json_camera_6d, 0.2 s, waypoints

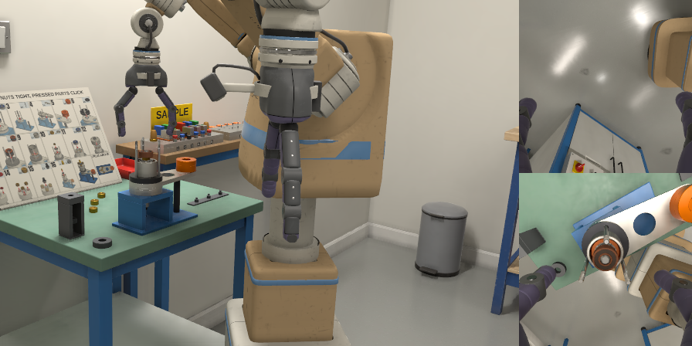R -257 -98 1360, -5 97 24, 91 -6 41, 93, tips 0 -55 146, 0 54 147. L 21 34 645, -5 97 24, -13 -25 96, 126, tips 0 75 146, 0 -74 147. Base. Camera 473, 5 -97 -24
{"right": {"position": [-0.257, -0.098, 1.360], "rotation": [-0.414, -0.242, 0.878, 0.909, -0.055, 0.413], "gripper": 0.093, "thumb": [0.000, -0.055, 0.146], "index": [0.000, 0.054, 0.147]}, "left": {"position": [0.021, 0.034, 0.645], "rotation": [-0.990, -0.016, -0.138, -0.130, -0.246, 0.960], "gripper": 0.126, "thumb": [0.000, 0.075, 0.146], "index": [0.000, -0.074, 0.147]}, "base": [0.000, 0.000, 0.000]}

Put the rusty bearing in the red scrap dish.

{"right": {"position": [-0.256, -0.090, 1.361], "rotation": [-0.414, -0.240, 0.878, 0.909, -0.055, 0.414], "gripper": 0.079, "thumb": [0.000, -0.045, 0.146], "index": [0.000, 0.045, 0.147]}, "left": {"position": [0.021, 0.035, 0.645], "rotation": [-0.990, -0.015, -0.138, -0.130, -0.248, 0.960], "gripper": 0.126, "thumb": [0.000, 0.075, 0.146], "index": [0.000, -0.074, 0.147]}, "base": [0.000, 0.000, 0.000]}
